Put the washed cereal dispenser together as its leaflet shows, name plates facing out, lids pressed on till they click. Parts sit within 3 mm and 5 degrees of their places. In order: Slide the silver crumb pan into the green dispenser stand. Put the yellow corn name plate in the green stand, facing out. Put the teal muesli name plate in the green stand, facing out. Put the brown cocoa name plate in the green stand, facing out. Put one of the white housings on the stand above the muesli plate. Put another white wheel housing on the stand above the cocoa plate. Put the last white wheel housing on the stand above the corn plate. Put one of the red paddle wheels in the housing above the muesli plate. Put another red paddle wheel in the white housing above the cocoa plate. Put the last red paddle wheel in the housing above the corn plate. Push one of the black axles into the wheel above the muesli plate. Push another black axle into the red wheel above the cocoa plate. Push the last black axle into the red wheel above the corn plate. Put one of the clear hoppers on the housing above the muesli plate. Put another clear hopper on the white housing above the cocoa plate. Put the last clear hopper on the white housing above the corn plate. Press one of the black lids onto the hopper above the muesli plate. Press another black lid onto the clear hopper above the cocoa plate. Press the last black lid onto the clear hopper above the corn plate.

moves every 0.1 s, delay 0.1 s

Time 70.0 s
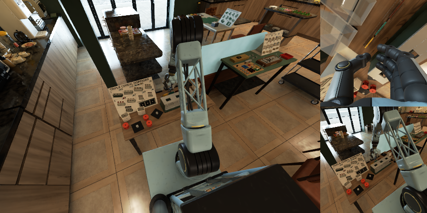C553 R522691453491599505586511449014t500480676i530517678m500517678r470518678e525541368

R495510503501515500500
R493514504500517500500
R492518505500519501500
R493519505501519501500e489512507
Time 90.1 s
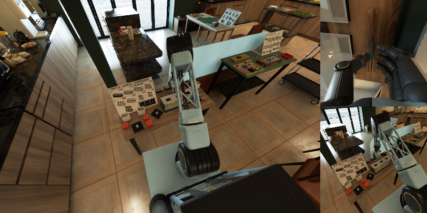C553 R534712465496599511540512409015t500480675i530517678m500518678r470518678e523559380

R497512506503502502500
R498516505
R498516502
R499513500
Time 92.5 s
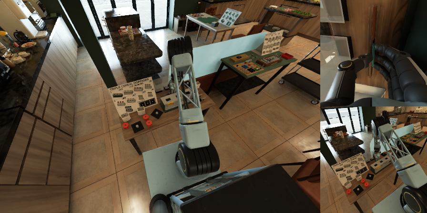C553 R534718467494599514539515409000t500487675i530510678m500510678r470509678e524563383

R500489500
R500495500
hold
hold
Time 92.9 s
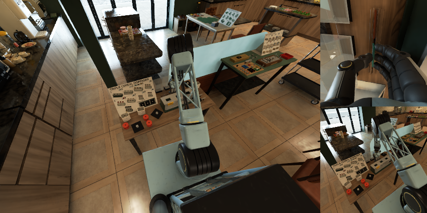C553 R534714467494599514539515409000t500487675i530510678m500510678r470509678e524560382

hold
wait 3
R502487499500496500500
R504475497499492500500e511483491
R507467495499488500500
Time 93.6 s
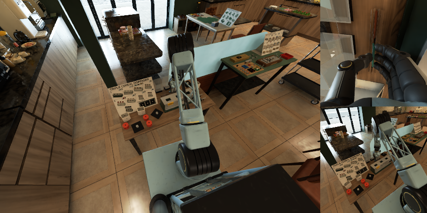C553 R534711467494599514542515411000t500487675i530510678m500510678r470509678e524559381

R509469495498484500500
R510473495498481499500
R510478494497480499500
R511481493497481499500
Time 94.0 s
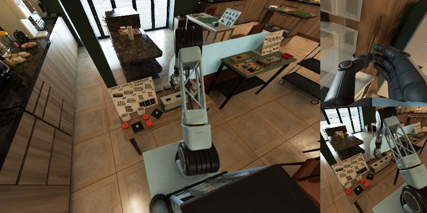C553 R537699464492599510562513423000t500487675i530510678m500510678r470509678e530550376

R510483494497481499500
R510485494498481499500
R510486493498480499500
R510488493498480499500
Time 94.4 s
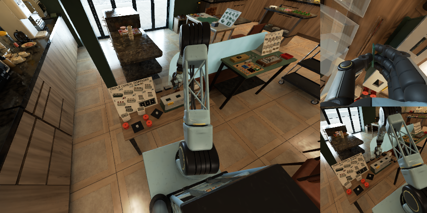C553 R542692462492600504582509443000t500487675i530510678m500510678r470509678e536547374

R510488494498481498500
R509490493498481498500
R509493493498481498500
R510495493498481498500
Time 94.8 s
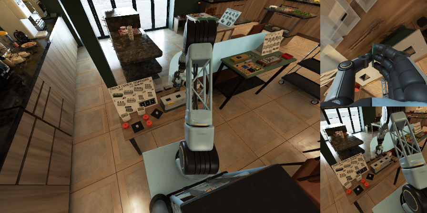C553 R546687458494600499595506469000t500487675i530510678m500510678r470509678e540544371

R510497493499481498500
R509498493499481498500
R510499493499481498500
R510499494499481498500
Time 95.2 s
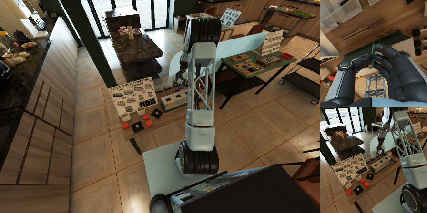C553 R550686456497600497600503496000t500487675i530510678m500510678r470509678e542543370

R509499493499481497500e509496497
R509499493500480497500e508496496
R510500493500481498500
R509500492500481498500
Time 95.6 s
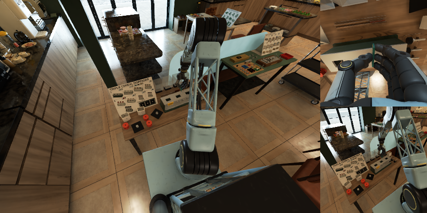C553 R554686453502600496597499525000t500487675i530510678m500510678r470509678e546541369

R510499493500481497500t500520490
R510499493500481497500
R509499493500481498500
R509499493501480498500
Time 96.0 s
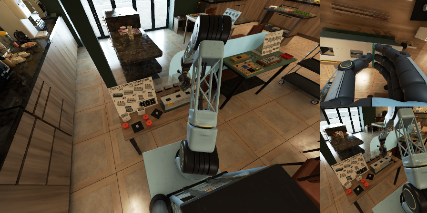C553 R559686450506600497586496551000t500487675i530510678m500510678r470509678e548539367

R510500492501480498500
R509500492501481498500
R509499492501481498500
R510498493502481498500
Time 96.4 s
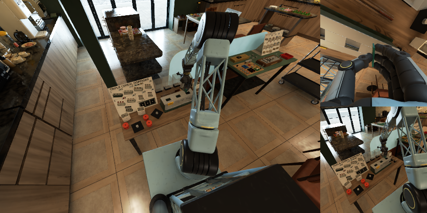C553 R562686446510600501568493573000t500487675i530510678m500510678r470509678e551536364

R510499492501481498500
R509500492501481498500
R510500493502481498500
R510499492502481499500
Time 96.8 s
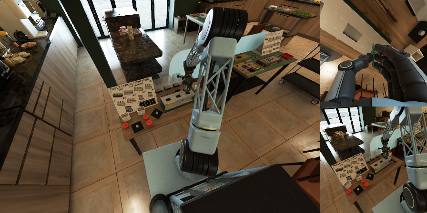C553 R567686443512599506544490589000t500487675i530510678m500510678r470509678e555533360

R510499492502481499500
R510500492502481499500e519494490
R510500493502481499500
R511501492502481499500
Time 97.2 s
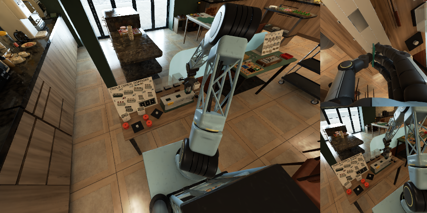C553 R571686440511599512517486598000t500487675i530510678m500510678r470509678e561531356

R510502493502481500500
R510504493502480500500
R511505492503481500500
R510506492503481500500m500488494r500486493
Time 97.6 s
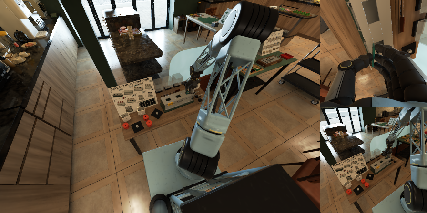C553 R575687437507598518488483598000t500487675i530510678m500510678r470509678e569530352

R509505493502482500500
R509508494502484500500
R507511495502487500500
R504513496501492501500
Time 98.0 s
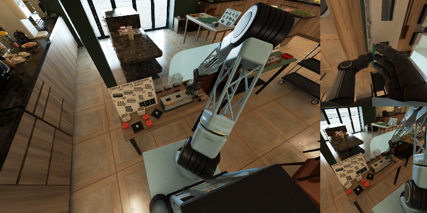C553 R579690435503597522464480591000t500487675i530510678m500509677r470509678e579530349

R502512498500496501500
hold
R501502500
hold
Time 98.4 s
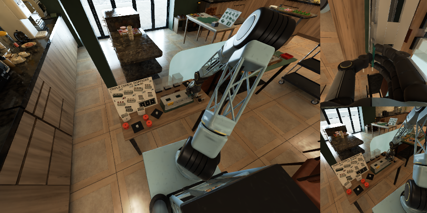C553 R580694434500597523459479589000t500487675i530510678m500509677r470509678e583533350

hold
hold
hold
hold
R498502502500499499500
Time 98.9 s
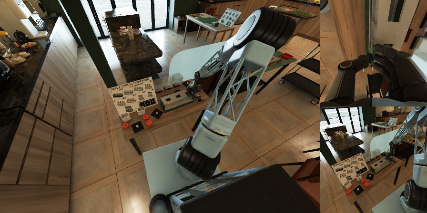C553 R580694434500597523460479589000t500487675i530510678m500509677r470509678e584533350

R496503504500498498500
R496504504
R498504502
R500505500
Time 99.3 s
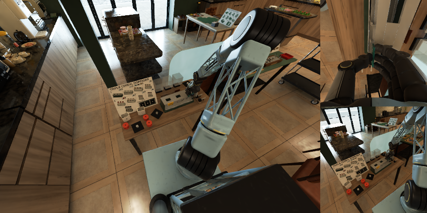C553 R579695435502597523458480588000t500487675i530510678m500509677r470509678e582534352

R500506500
R498505500499500500500
R497502500498500500500
R498501501496501501500
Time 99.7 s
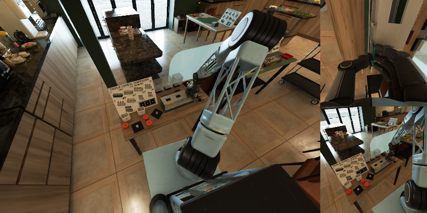C553 R578697435502598522458481589000t500487675i530510678m500509677r470509678e581535353

R500502502495501503500
R503503502494500505500
R503502502494500505500t500519491r500486494
R502502502494500502500
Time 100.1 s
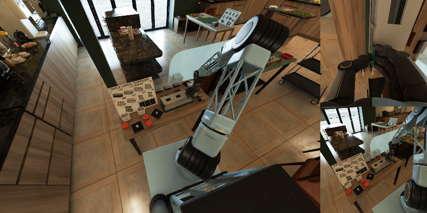C553 R579698436497599514459486590000t500487675i530510678m500510677r470509678e587539354

R500502503494500499500
hold
hold
hold
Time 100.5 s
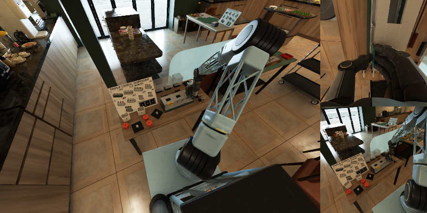C553 R579698436497600508459492591000t500487675i530510678m500509677r470509678e589542356

hold
Rt500513495i500491497m500492497r500491496
Rt500503499i500498499m500498499r500498499
Rt500499500i500501500m500501500r500501500
hold
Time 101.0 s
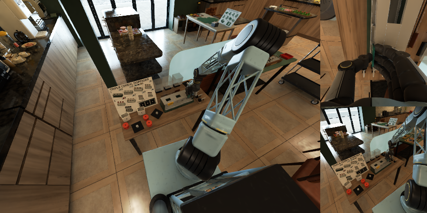C553 R579698436497600508459492591000t500487675i530510678m500510678r470509678e589542356

R500501500i500501500m500501500r500501500
Rt500500499i500502500m500501500r500501500
Rt500497499i500505500m500504500r500504500
Rt500493500i500509500m500507500r500509500
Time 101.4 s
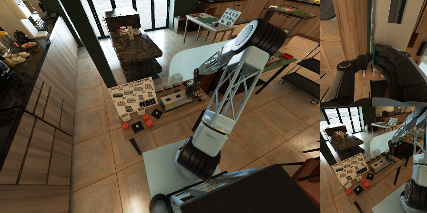C553 R579698436497600508459492591004t500485675i530511678m500512678r470511678e589542356

Rt500493500i500509500m500507500r500511500
Rt500496501i500508501m500507501r500510501
R500498500t500500501r500504501
R500490500i500502501m500504501r500499501e503497494
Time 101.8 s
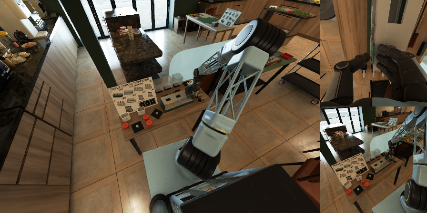C553 R579699436497600508459492591017t500478676i530520678m500519678r470521678e589542356

R500483500t500501500i500498500m500501500r500497500
R501483500m500499500
R500488500499500500500i500497500m500498500
hold
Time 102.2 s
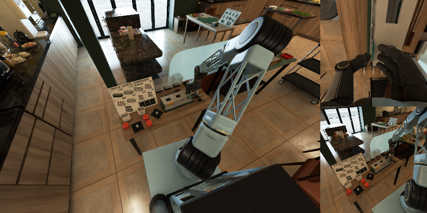C553 R579692436497600508459492591018t500480676i530520678m500520678r470519679e589539353

R500498500
hold
hold
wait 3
R498496502500504500500t500501500i500499500m500499500r500499500
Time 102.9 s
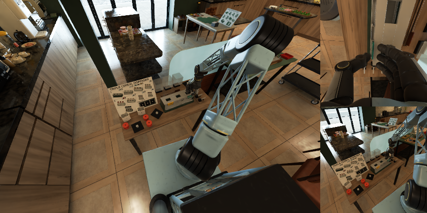C553 R579692436497600507459492591016t500480676i530518678m500519678r470519678e589538352

R497492504500509500500r500498500
R495492506499514500500m500499500
R495496507498518500500
R494499508498519500500
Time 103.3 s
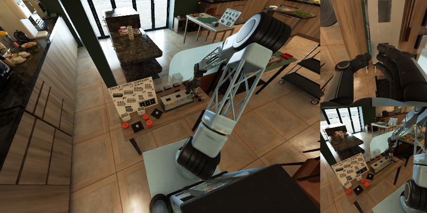C553 R578689438498600507473493596015t500480676i530518678m500518678r470518678e586537353

R494500508499519499500
R494500508499520499500
R494500508499520500500
R495501508498519500500
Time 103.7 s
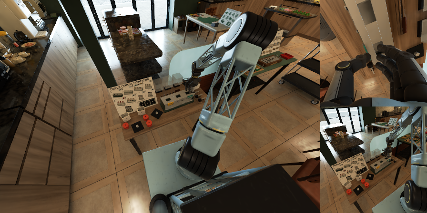C553 R575689442500600505502495600014t500480676i530518678m500518678r470517678e579537357

R495501508498519500500
R494501508499519500500
R494500508499519500500
R494499508499520501500
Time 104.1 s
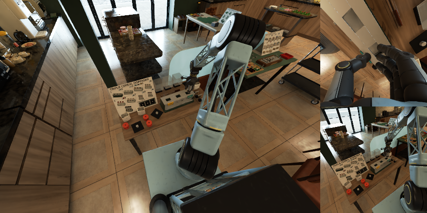C553 R573689445501600502530497595014t500480676i530518678m500518678r470517678e573539361

R494500509499520501500e492505507
R495500509499519500500e492505508
R495501508499519500500
R494501508499519501500
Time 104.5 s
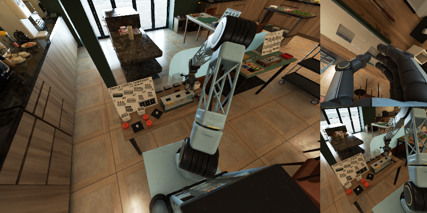C553 R570689449501600500556499583014t500480676i530518678m500518678r470517678e568540364

R494501507499519501500
R495500508499519501500
R495500509499519501500
R494500508499519501500
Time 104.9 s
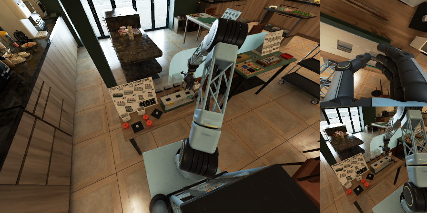C553 R568690452499600499577502564014t500480676i530518678m500518678r470517678e564542367

R495500508500520501500
R495500508500520501500
R495501508499519502500
R494501508499519502500
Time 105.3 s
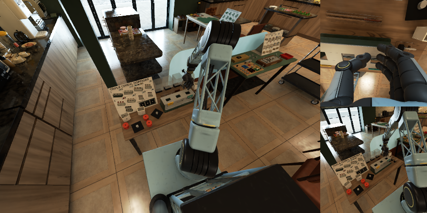C553 R566690456497600499592504539014t500480676i530518678m500518678r470517678e560544370

R495500507500519501500
R494499508500519501500
R495500508500519501500
R495501508500519502500
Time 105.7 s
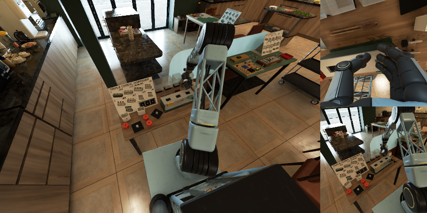C553 R564690459494600499599506511014t500480676i530518678m500518678r470517678e557546372

R495501508501520501500
R495500508501520501500e495502502
R493500508500519501500
R495501508500519502500
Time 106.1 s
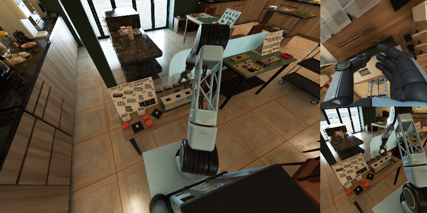C553 R561690462492600501598508482014t500480676i530518678m500518678r470517678e554547373

R494502507501519502500
R495503507501518501500
R495504506501517501500
R496505506501514501500
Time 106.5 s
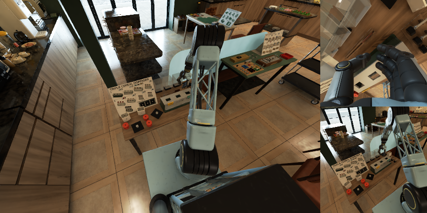C553 R559691466491600504590510457014t500480676i530518678m500518678r470517678e550549375

R497505504500511501500
R497505504500509500500
R497506504501509500500
R496509505501513501500
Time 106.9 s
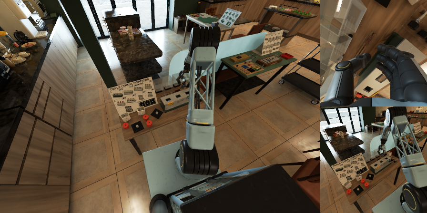C553 R557693468491599506581511443014t500480676i530518678m500518678r470517678e548550376

R496513506501516501500
R494517507501518501500
R494518508501519501500
R495519507502519500500
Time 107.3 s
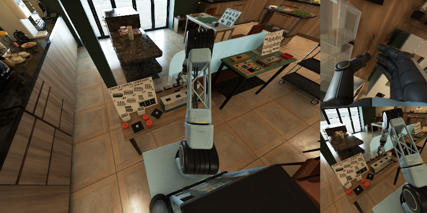C553 R555699470491599509565513425014t500480676i530518678m500518678r470517678e544554379

R494520507502519500500
R495521506501517500500
R496521506501513501500
R498517504501509500500
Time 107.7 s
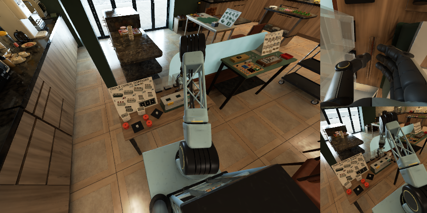C553 R553708474494599513543514411014t500480676i530518678m500518678r470517678e538559382

R498513501501506500500
R498506501501503500500
hold
hold
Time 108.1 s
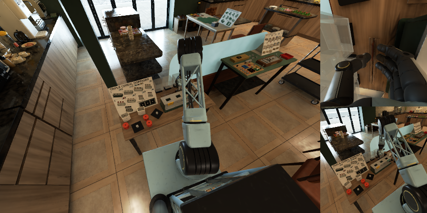C553 R553712475494599514536515408014t500480676i530518678m500518678r470517678e537563384

hold
hold
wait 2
R498506502502501501500
R498512504503501501500
